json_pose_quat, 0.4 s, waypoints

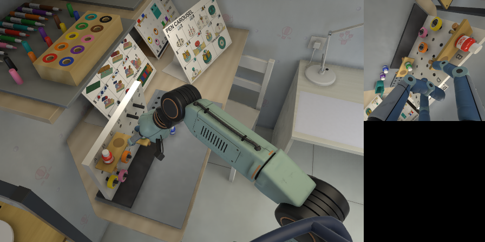R 534 -45 274, 55 13 -82, 80 18 57, 40, tips 0 29 102, 24 14 147, -24 14 147. Camera 155 264 938, 36 -51 -78, -84 -53 -4
{"arm": {"position": [0.534, -0.045, 0.274], "rotation": [0.185, 0.595, 0.747, 0.232], "gripper": 0.040, "thumb": [0.000, 0.029, 0.102], "index": [0.024, 0.014, 0.147], "middle": [-0.024, 0.014, 0.147]}}

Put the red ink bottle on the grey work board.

{"arm": {"position": [0.540, 0.049, 0.335], "rotation": [0.186, 0.593, 0.746, 0.238], "gripper": 0.041, "index": [0.025, 0.014, 0.147]}}
